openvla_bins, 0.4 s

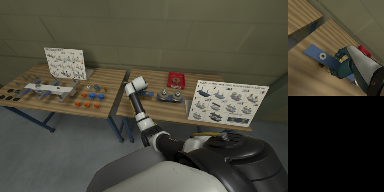R -28 -31 809, -1 64 77, 13 -76 64, 35, tips 15 21 124, 23 71 125, 6 71 126, -10 42 57, -22 42 51. Base. Head -22 50. Camera 692, 0 -64 -77

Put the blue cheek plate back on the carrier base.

144 108 104 128 128 128 53 128 128 128 128 128 128 128 128 128 128 128 128 128 128 128 128 128 128 128 128
